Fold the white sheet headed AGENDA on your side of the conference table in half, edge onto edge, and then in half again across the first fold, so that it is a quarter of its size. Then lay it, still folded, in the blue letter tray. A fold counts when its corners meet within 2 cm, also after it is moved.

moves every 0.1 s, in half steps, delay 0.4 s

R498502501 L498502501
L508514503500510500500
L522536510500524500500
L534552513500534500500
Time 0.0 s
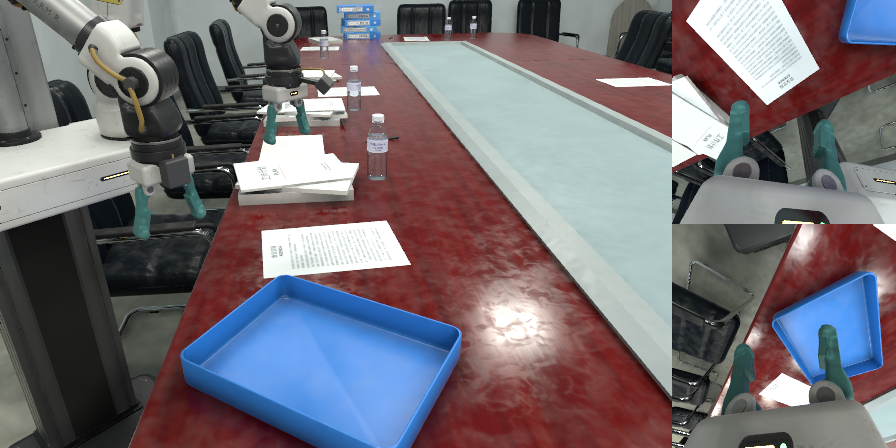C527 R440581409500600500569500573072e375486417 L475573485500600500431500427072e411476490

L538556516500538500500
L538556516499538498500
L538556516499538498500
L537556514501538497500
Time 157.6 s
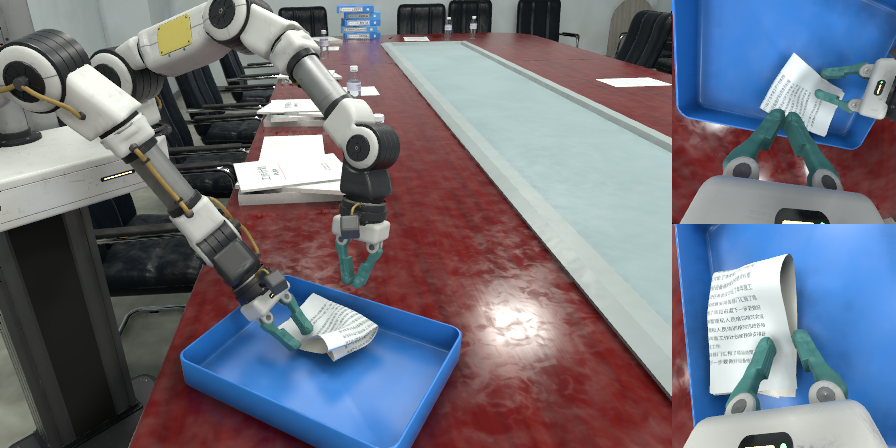C527 R484631409562576479451517415020e405529417 L504609408487597480413499550000e460521467

hold
L498502501
hold
hold
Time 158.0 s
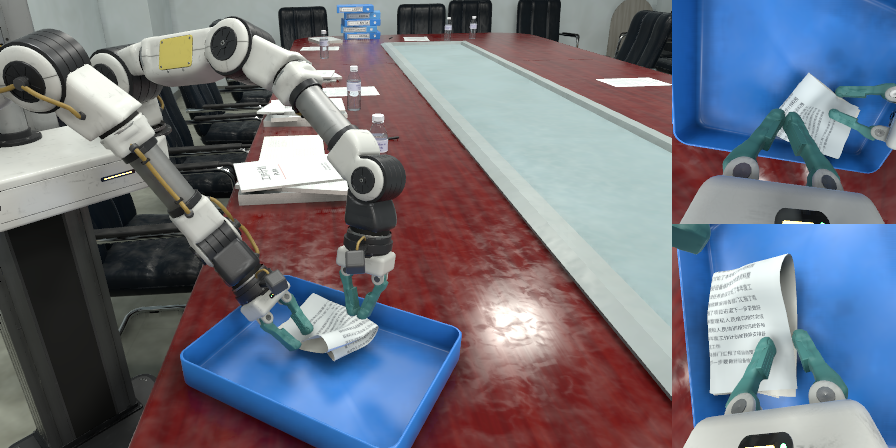C527 R484631409562576479451517415020e405529417 L505616403487597479413499550000e461530462

hold
L469510485496500502500
L443522471495500502500
L448532473
L474538485498500501500
L494540496
L499538498
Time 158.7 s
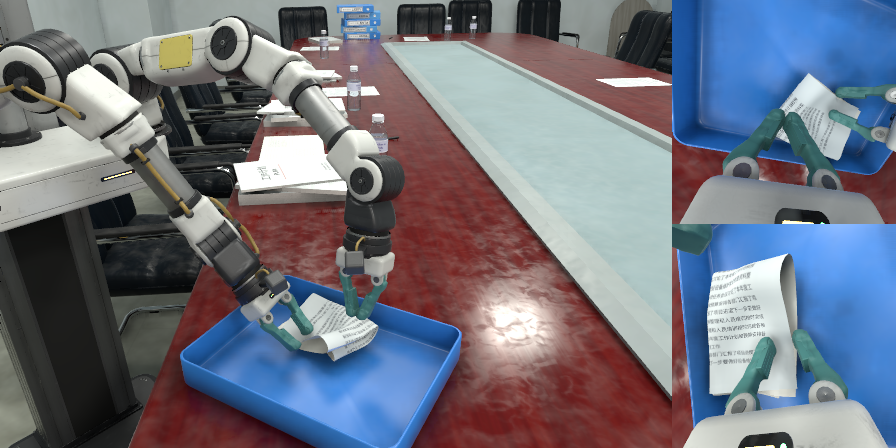C527 R484631409562576479451517415020e405529417 L504616402487597478413499550000e461529462

L499532498
L499530498
L502528499
L502528499
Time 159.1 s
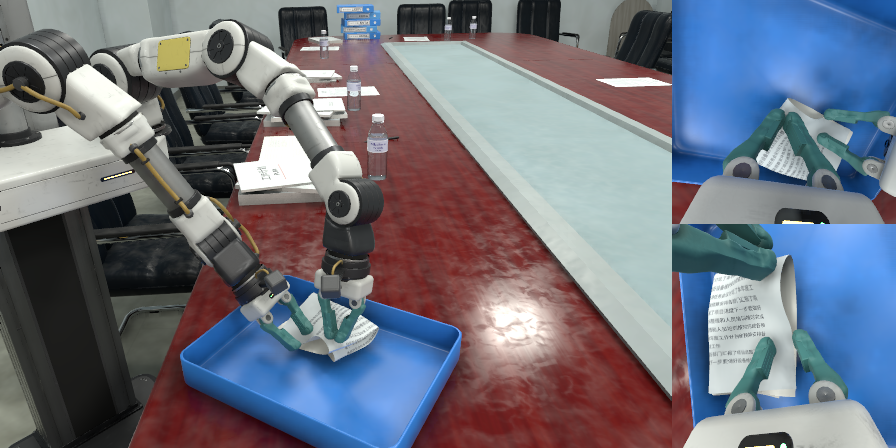C527 R484631409562576479451517415020e405529417 L497624398486596477413499550000e460532460

L501528497
L501526497
L500518500
L500508500
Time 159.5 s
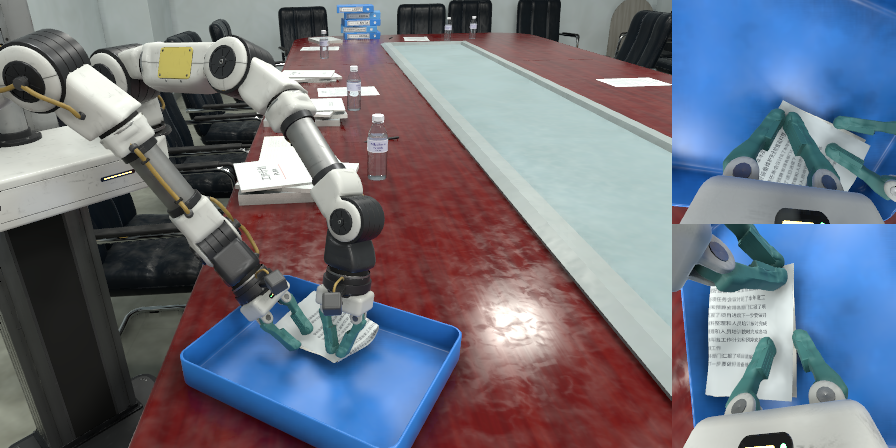C527 R484631409562576479451517415020e405529417 L497630398486596477413499550000e460537459

hold
hold
hold
R498506501491500504500 L497506499
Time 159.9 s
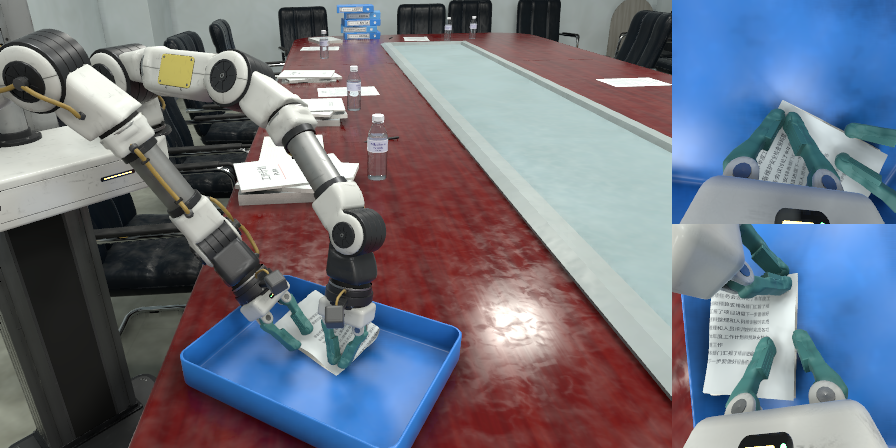C527 R484631409562576479451517415020e405529417 L498634397486596477413499550000e460541458

R497510499483500510500 L497508499
R498510501477500512500 L498512501
R498508501479500512500
Re501512546 L500500504
R499504498495500502500 L506490508
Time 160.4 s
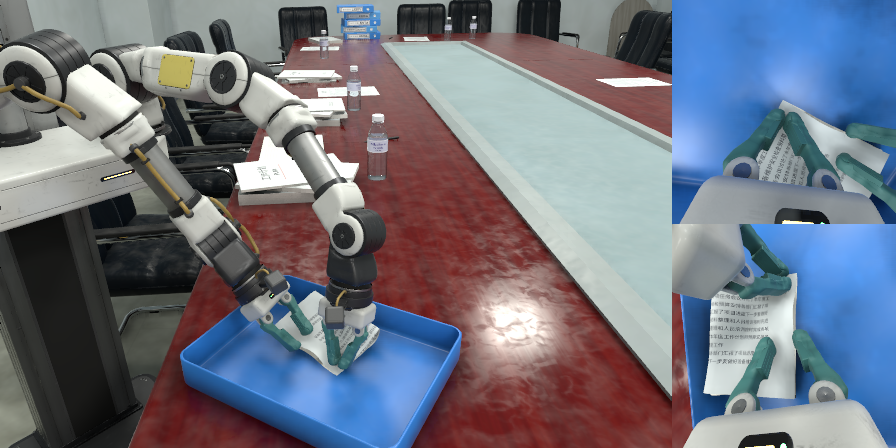C527 R484632409561576478450515415020e406529419 L498634397486596477413500550000e460542458

L519486522
L526490534504500498500
L522504530505500498500
L511518515
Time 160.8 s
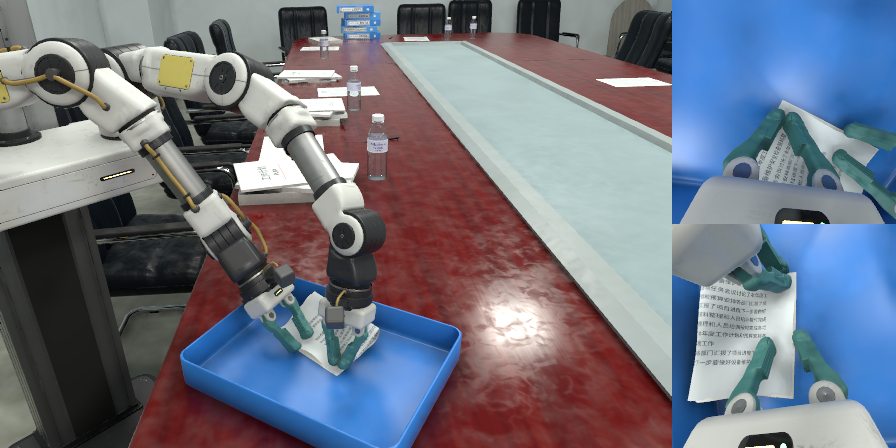C527 R484633409556577469450501413020e406532431 L498634398486596477413500550000e460542458

L504522505501500497500
L501514502501500497500
L502498504
L506482508
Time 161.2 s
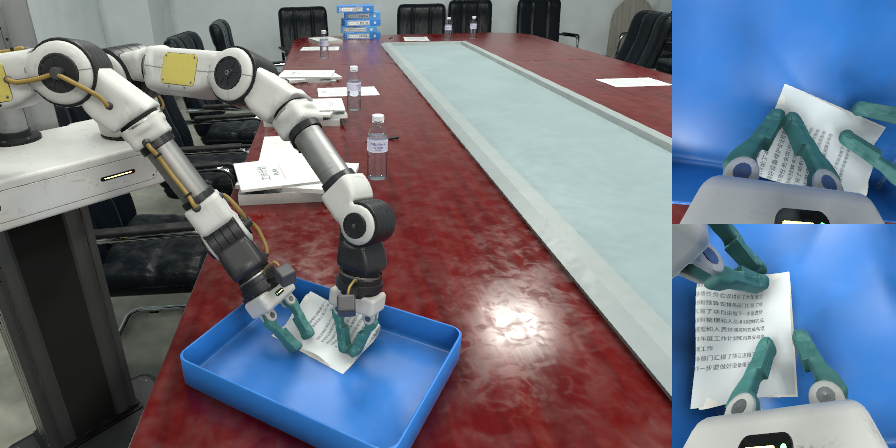C527 R484633409556576468450500413020e406532432 L503633403487597478413499550000e461541460

L518472521502500499500
L524476533504500498500
L521502528505500498500
L512524512
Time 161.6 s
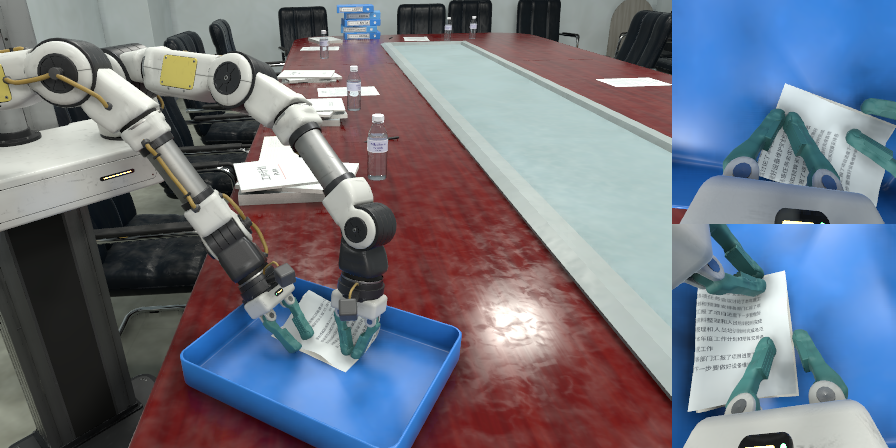C527 R484633409556576468450500413020e406532432 L503634403488597479413500550000e461542460

L503528501
L500520500501500497500
L498516501
L498518501
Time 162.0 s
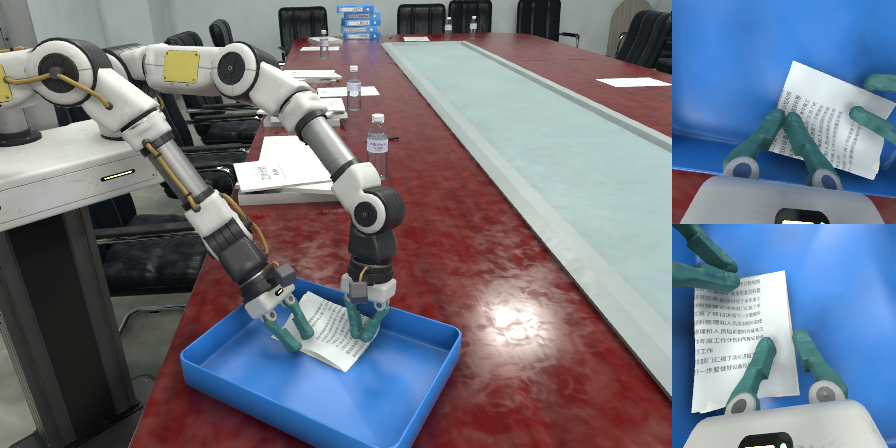C527 R484633409556576468450500413020e406532432 L507630408489598481413499550000e462540462

L498518501
hold
hold
hold
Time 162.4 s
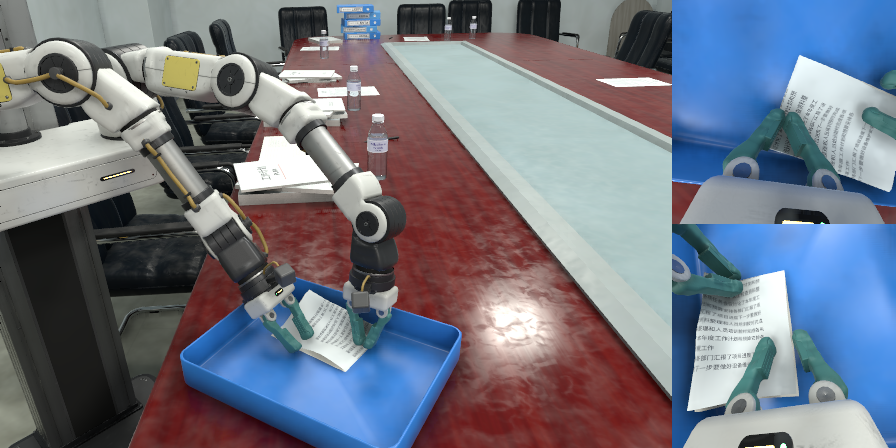C527 R484633409556576468450500413020e406532432 L508634408490598482413500550000e462543461

R496488495 L497510499
R493476490504500498497 L497508499
R492470482511500495500
R489476476516500493494 L497502499500500500510
R490480472521500488500 L493482499500500500509
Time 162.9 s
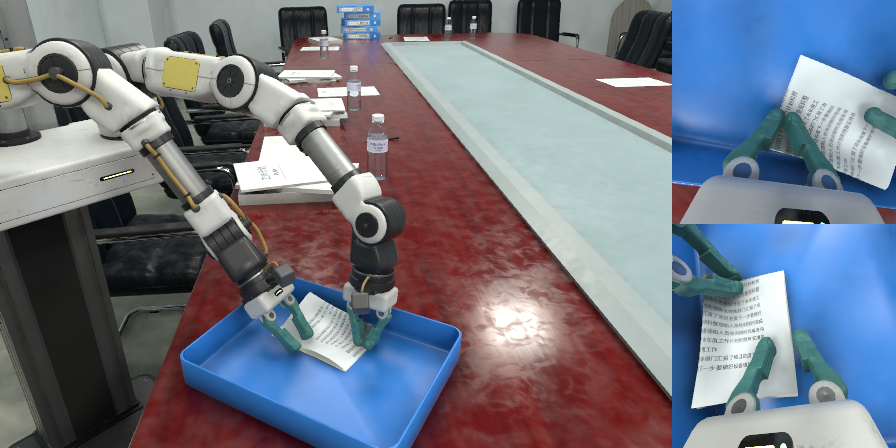C527 R483633409556576468450500413020e406532432 L508634408490598482413500550000e462544461

R491482469526500484496 L486460498500502500540
R491482465526500484500 L469446503498506501540
R489488457524498485490 L447450508498510501540
R492502442517498490500e461524388 L437474515500512500540
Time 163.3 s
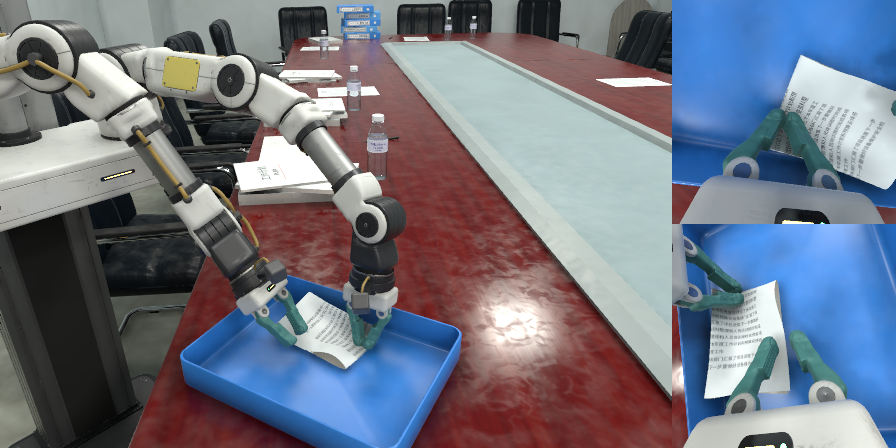C527 R482627405559577474450509414014e405526426 L508634408489598483413499550000e462543461

R493512431510500493500e462538401 L436496518500512500540
R497510449 L455516511500508500540
L475526507501504502524
L491530504501502502500
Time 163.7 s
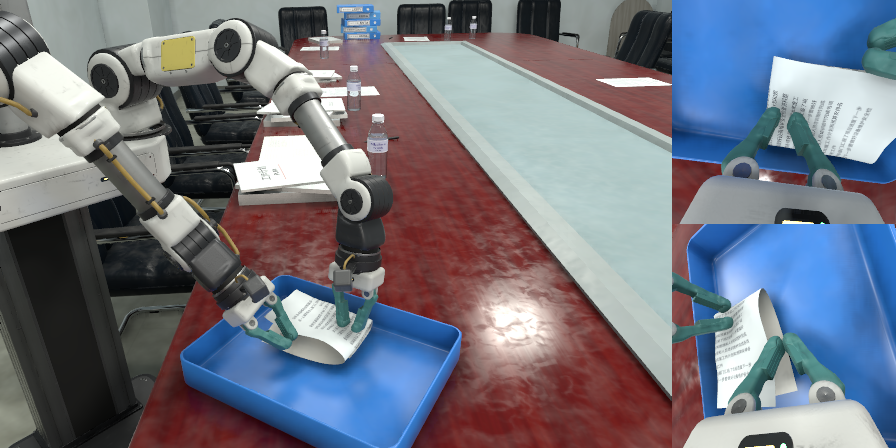C527 R480625397566574486452527417000e400523403 L501624409489598482416500554016e462531463

R499502503 L495530504
L496530502
L496530502
L498520501
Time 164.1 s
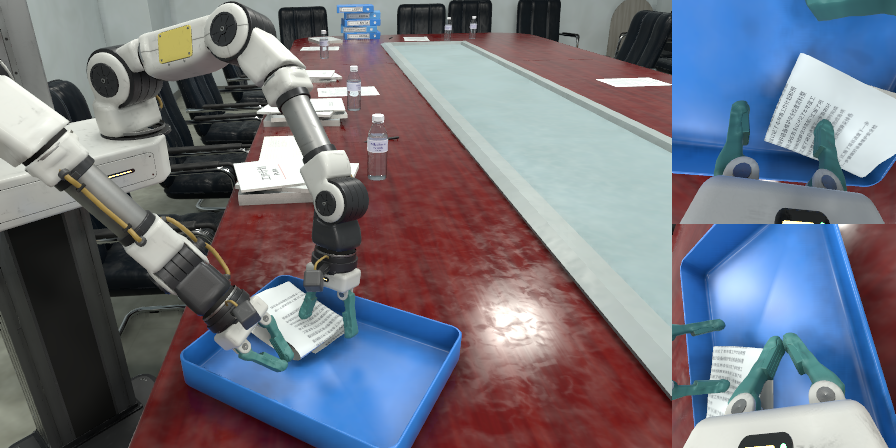C527 R480626389567573488452530418000e395528390 L493628411488598483418500558072e461525465

hold
hold
hold
L498494501
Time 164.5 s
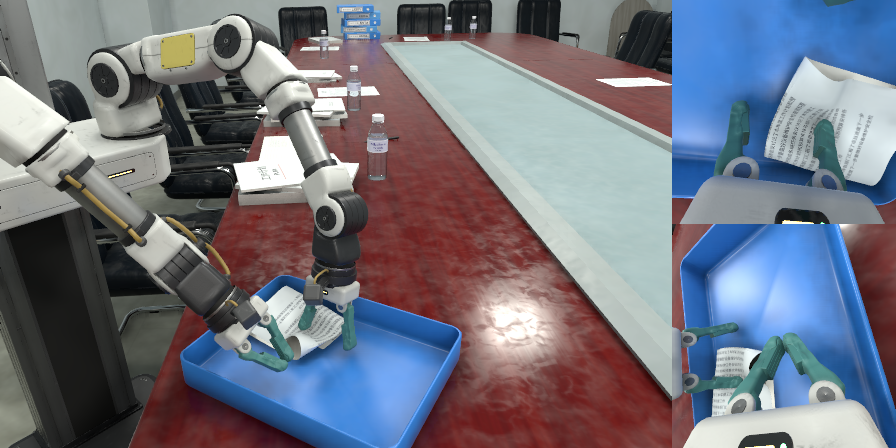C527 R480626389567573488452530418000e395528390 L493633412487598483419499558072e462529464

L498486501
L498480501
L498478501
L498476501
L497474499
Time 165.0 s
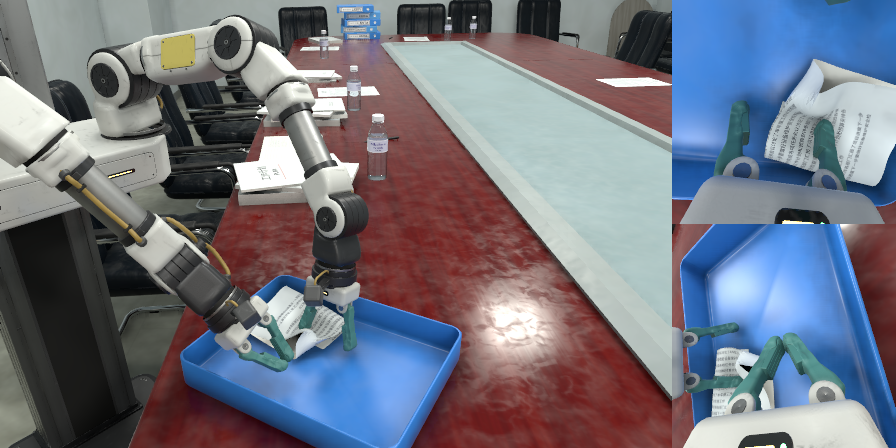C527 R480626389567573488452530418000e395528390 L493633412487598484419499558072e462529464

L499472498
L498474501
L499474503
L498476501
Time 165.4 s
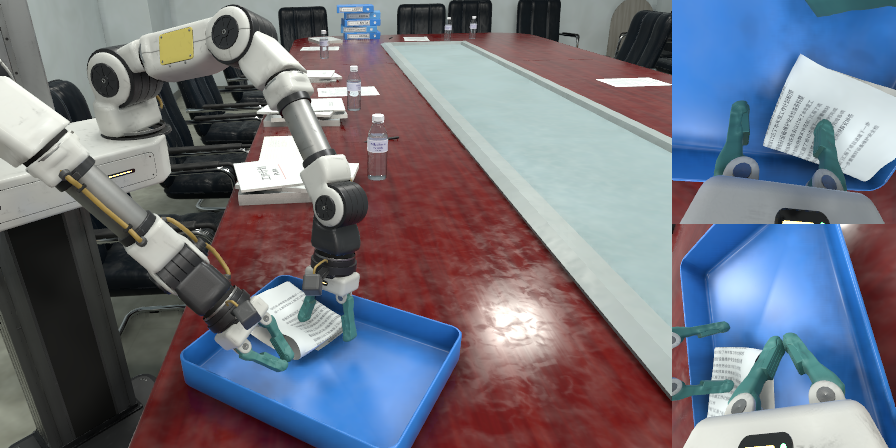C527 R480626389567573488452530418000e395528390 L493628412487598483419499558072e461526465

L498484501
L498494501
hold
hold
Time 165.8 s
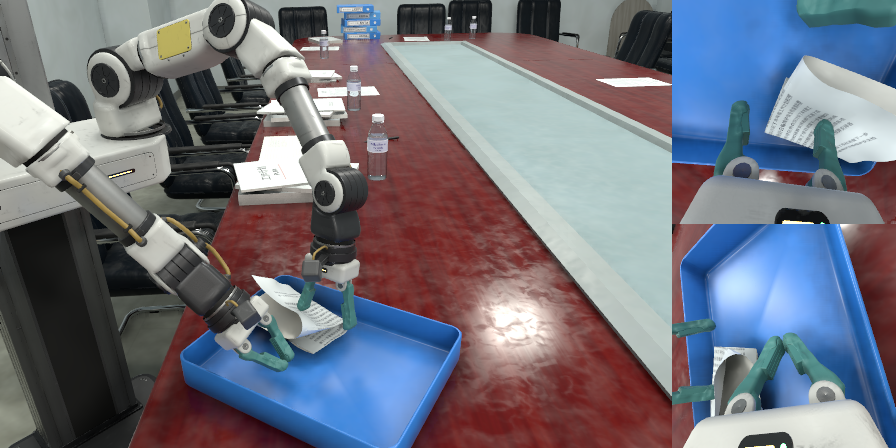C527 R480626389567573488452530418000e395528390 L493622412488598483418500558072e460522466

hold
R494460507e485466496
R493420514e482434508
R495406524e484418527
R505422535e494430544
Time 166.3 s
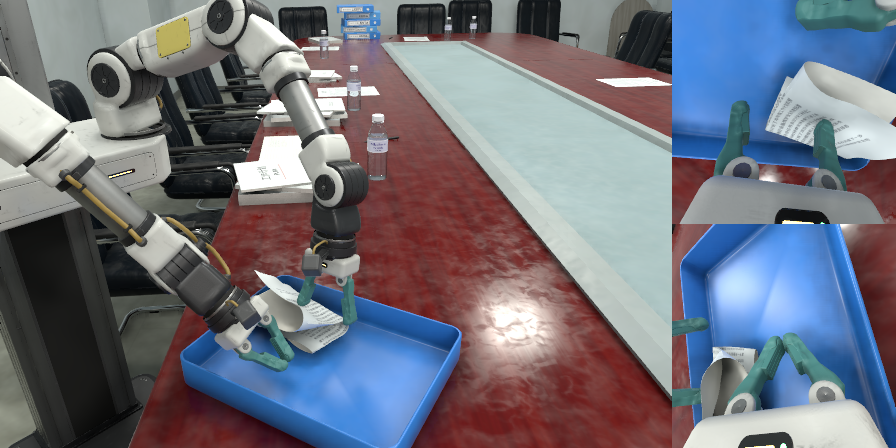C527 R480626389567573488452530418000e395528390 L493621412487598483419499558072e460520466

R516448550e507454556
R523474557e518478560
R519506548e522506539
R512532527e521528513
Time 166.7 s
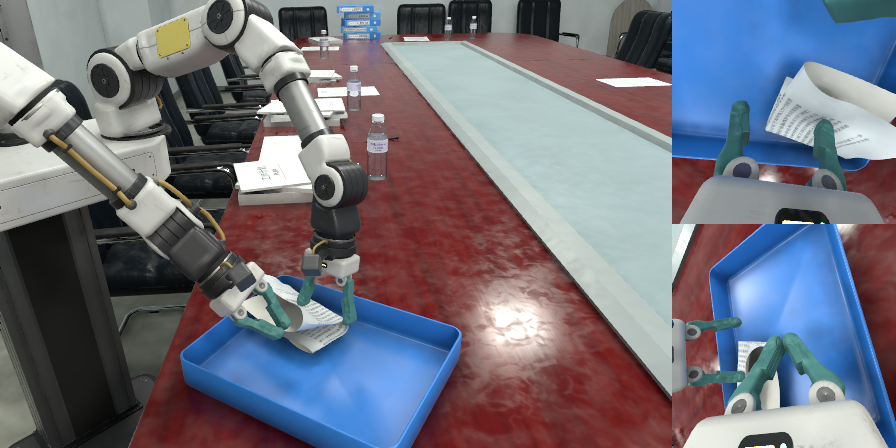C527 R479612393567573488452530417000e392518392 L493621412487598483419499558072e460520466

R504550509e515540489
R498556501e513546481
R495552498e511546480
R496548495e508542483
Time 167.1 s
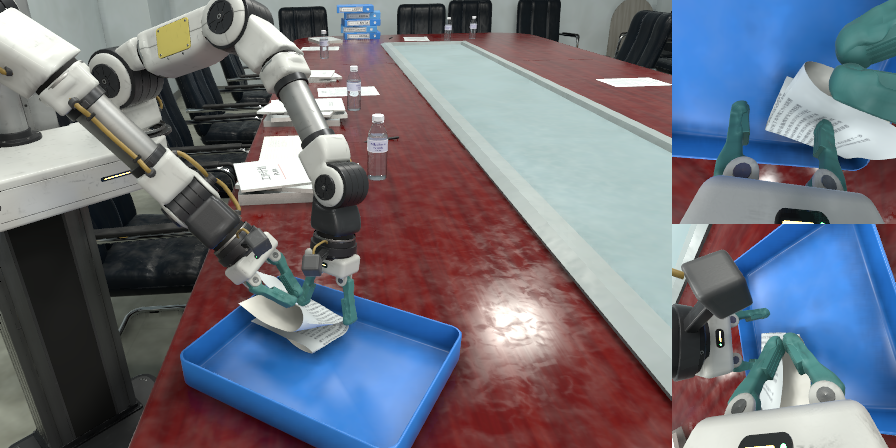C527 R483609402567573488452530418000e395513402 L493621412487598483419499558072e460520466

R496546495502500499500e505542482
R498546495e504540485 L495500502500502500500
R495546494e505542487 L476496515498508501500
R496542495e505538491 L456492528498516501500
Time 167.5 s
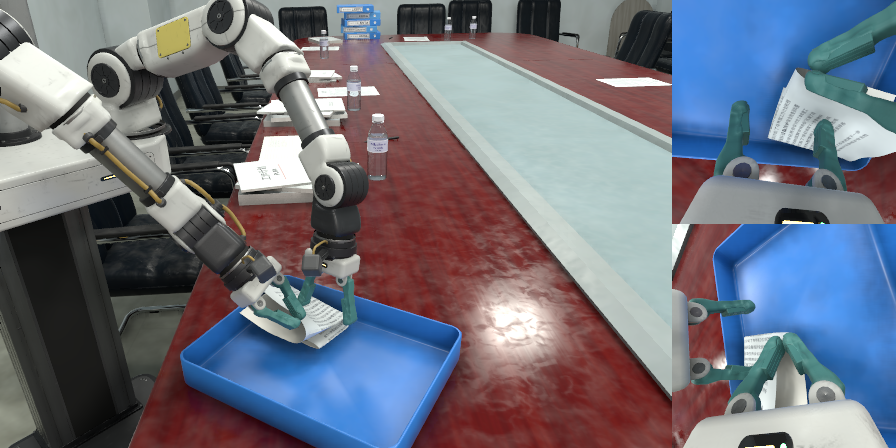C527 R483619402567573488452530418000e398521400 L493621412487598483419499558072e460520466

R495526498 L442498532498520501500
L442508528498520501500
R498502501 L460510518
L484506507501506502500
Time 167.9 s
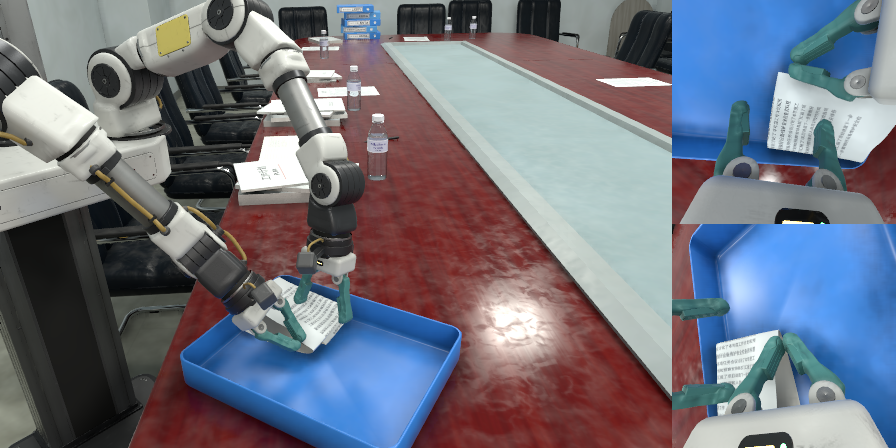C527 R483629401567573488452531418000e399529397 L490620413487598483421500561072e460519467

hold
hold
L498500501
hold
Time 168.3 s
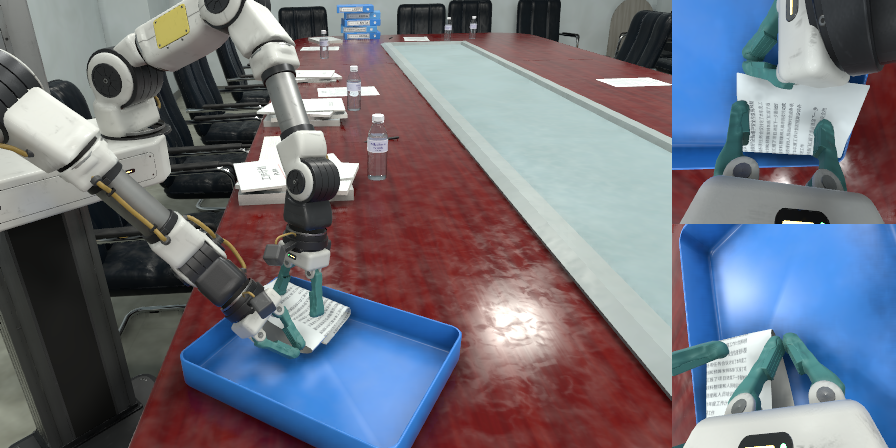C527 R483631401567573488452531418000e399532396 L481621418485597484428500569072e459514470

hold
L496512502499486498500
L496524502499476498500
L496530502500474500500
R497498499 L496528500500482500500
R495486494 L496528500500488500500
